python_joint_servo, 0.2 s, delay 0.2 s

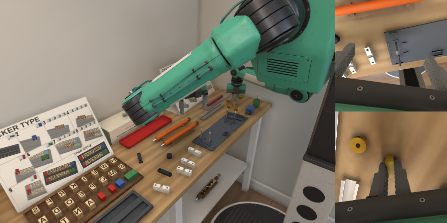R joints -3 15 10 95 15 -94 52, 437 -420 22, 0 0 -100, -87 -49 0, 11. L joints 49 26 -80 113 52 -95 59, 422 45 180, 0 0 -100, -39 -92 0, 110. Torso joints 851. Base. Camera -131 801 694, 60 -63 -49, -74 -67 -5
right.servo_j([-0.054, 0.259, 0.183, 1.651, 0.261, -1.637, 0.908])
right.gripper.move(0.011)
left.servo_j([0.850, 0.458, -1.396, 1.968, 0.913, -1.654, 1.027])
left.gripper.move(0.110)
torso.move(0.851)
base.move(0.000, 0.000, 0.000)

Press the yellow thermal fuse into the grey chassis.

right.servo_j([-0.071, 0.247, 0.195, 1.808, 0.254, -1.760, 0.960])
right.gripper.move(0.000)
left.servo_j([0.857, 0.587, -1.482, 2.013, 0.901, -1.531, 0.642])
